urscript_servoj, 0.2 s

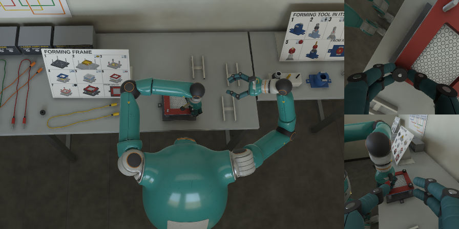R joints 48 60 25 118 -63 91 -109, 399 -217 321, 23 86 -45, 97 -24 4, 40, tips 0 -29 146, 12 28 146, -12 28 146. L joints 109 29 -70 104 -86 92 130, 370 -59 105, -1 0 -100, 85 52 -1, 19, tips 0 18 144, 12 -18 146, -12 -18 146. Torso joints 441. Base. Camera -236 134 1784, 32 -5 -94, -4 -100 4
servoj([0.8438, 1.0436, 0.4356, 2.0600, -1.1051, 1.5864, -1.8943]) # right
rq_move(173) # right
set_thumb([0.000, -0.029, 0.146]) # right
set_index([0.012, 0.028, 0.146]) # right
set_middle([-0.012, 0.028, 0.146]) # right
servoj([1.9014, 0.5097, -1.2300, 1.8196, -1.4928, 1.6139, 2.2638]) # left
rq_move(217) # left
set_thumb([0.000, 0.018, 0.144]) # left
set_index([0.012, -0.018, 0.146]) # left
set_middle([-0.012, -0.018, 0.146]) # left
set_torso([0.441])
set_base([0.000, 0.000, 0.0000])

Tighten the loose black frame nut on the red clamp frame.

servoj([1.8876, 0.5039, -1.2150, 1.8103, -1.4972, 1.6270, 1.7421]) # left
rq_move(247) # left
set_thumb([0.000, 0.008, 0.140]) # left
set_index([0.012, -0.010, 0.143]) # left
set_middle([-0.012, -0.010, 0.143]) # left
set_base([0.000, 0.000, -0.0001])
